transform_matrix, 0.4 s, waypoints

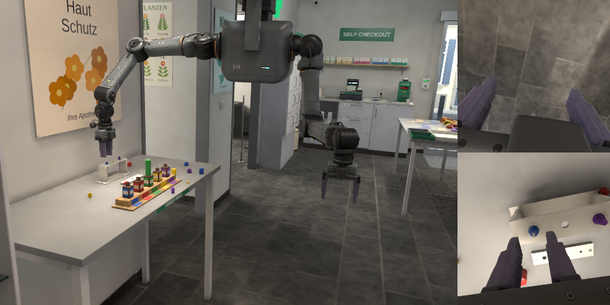R 246 -667 1018, 0 0 -100, -100 7 0, 33. L 465 420 1026, 0 0 -100, 0 -100 0, 94. Base. Camera 1745 386 1473, -93 -27 -24, -29 96 3
right matrix: -0.070 -0.998 -0.001 0.246 -0.998 0.070 0.000 -0.667 0.000 0.001 -1.000 1.018; gripper: 0.033
left matrix: 1.000 0.000 0.000 0.465 0.000 -1.000 0.000 0.420 0.000 0.000 -1.000 1.026; gripper: 0.094
base: 0.000 0.000 0.000

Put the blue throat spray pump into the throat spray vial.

right matrix: -0.067 -0.998 -0.002 0.246 -0.998 0.067 0.000 -0.668 0.001 0.002 -1.000 1.010
